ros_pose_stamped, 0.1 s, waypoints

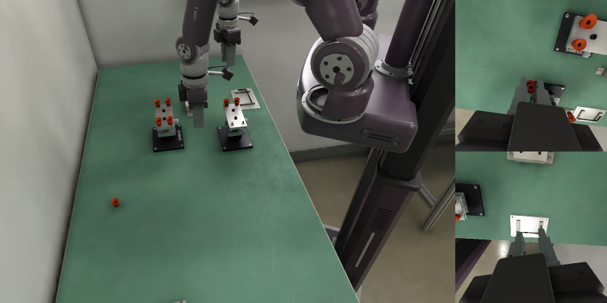R 435 -205 992, -1 0 -100, 71 -70 0, 27. L 406 131 976, 0 1 -100, 49 -87 0, 17. Base. Camera 74 808 1554, 25 -69 -68, -94 -34 -1
right_pose: {position: {x: 0.4348, y: -0.2046, z: 0.9916}, orientation: {x: -0.923, y: -0.385, z: 0.003, w: 0.000}}
right_gripper: {position: 0.0274}
left_pose: {position: {x: 0.4057, y: 0.1315, z: 0.9762}, orientation: {x: -0.967, y: -0.253, z: -0.002, w: 0.002}}
left_gripper: {position: 0.0175}
base: {forward: 0.0000, left: 0.0000, turn_left: 0.000}

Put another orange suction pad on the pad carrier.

right_pose: {position: {x: 0.4350, y: -0.2053, z: 0.9915}, orientation: {x: -0.923, y: -0.385, z: 0.002, w: 0.000}}
left_pose: {position: {x: 0.3620, y: 0.0849, z: 0.9807}, orientation: {x: -0.967, y: -0.253, z: 0.001, w: 0.002}}
left_gripper: {position: 0.0101}
base: {forward: 0.0002, left: 0.0001, turn_left: 0.000}
